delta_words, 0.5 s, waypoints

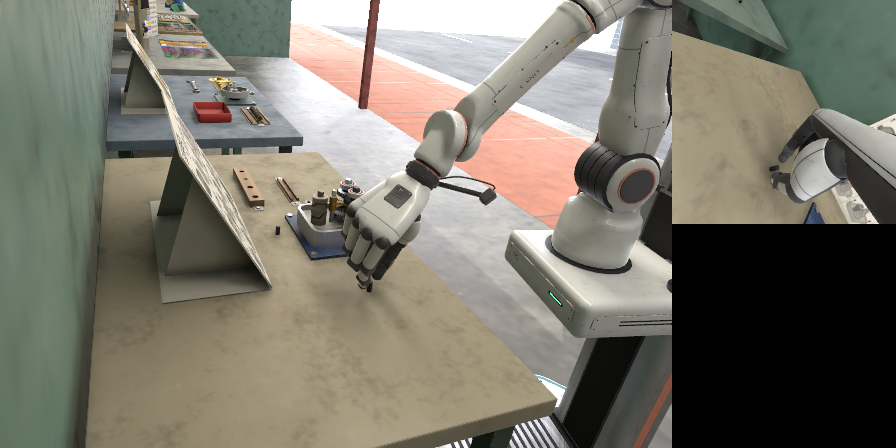R 113 498 789, -17 97 15, -65 0 -76, 8, tips 21 45 177, 22 87 178, 9 62 104, -14 57 93, -30 56 84. Base. Camera 534, 4 45 89, 100 -9 0

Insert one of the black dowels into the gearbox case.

R left 1 down 13 away 1 tipnear 1 open 1t500500500i500501500m500500501r500500501l500500501 B500500500
